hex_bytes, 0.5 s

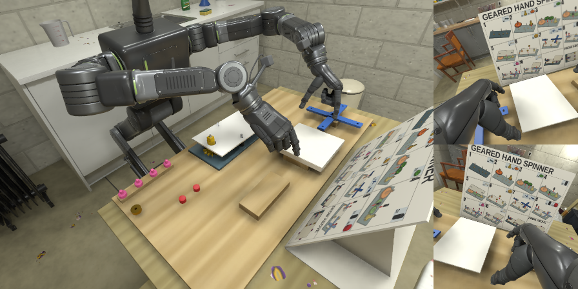R 138 406 484, 26 93 28, 64 6 -77, 61, tips 15 -5 125, 15 99 125, 6 44 74, -10 41 65, -21 39 60. L 288 412 636, -27 92 -27, -80 -6 59, 61, tips 15 5 125, 15 -98 125, 6 -44 74, -10 -40 66, -22 -39 59. Base. Camera 519, -5 64 77, 100 8 0

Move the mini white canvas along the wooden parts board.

8568E490F80680281E5DD8008008008008008008008008008008008008008008007A571A88B7F48127DE5DA800800800800800800800800800800800800800800800800800800
